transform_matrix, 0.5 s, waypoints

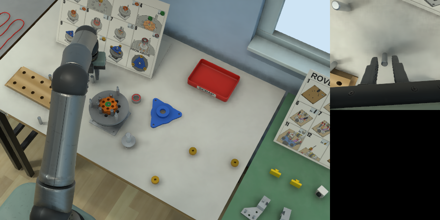R 576 256 863, 0 0 -100, 50 -87 0, 26. Base. Camera -184 -446 2303, 46 24 -86, 51 -86 3
matrix: 0.865 0.502 -0.003 0.576 0.502 -0.865 0.003 0.256 -0.001 -0.004 -1.000 0.863; gripper: 0.026
base: 0.000 0.000 0.000

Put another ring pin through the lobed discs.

matrix: 0.865 0.501 -0.001 0.576 0.501 -0.865 0.004 0.256 0.001 -0.004 -1.000 0.863; gripper: 0.000
